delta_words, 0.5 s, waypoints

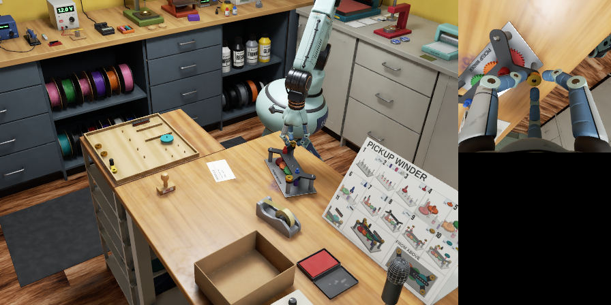R 248 933 1457, 0 100 1, 81 -1 58, 30, tips 0 -23 146, 20 12 146, -20 12 147. Base. Camera 1824, 0 56 83, 100 -1 0

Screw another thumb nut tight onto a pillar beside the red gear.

R down 6 ccw 8 open 1t500500500i499500500m500500500
